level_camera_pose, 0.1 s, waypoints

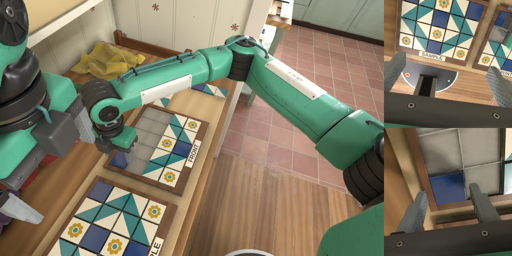R -152 542 321, 1 100 0, 94 -1 -33, 57. L -148 280 138, 0 100 0, 25 0 97, 110. Base. Camera 1435, 7 78 62, 100 -9 0
R462635330501600500594499467057 L463570285500600500525500597110 B500500500

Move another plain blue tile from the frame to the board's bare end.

R462639330500600499595499468057
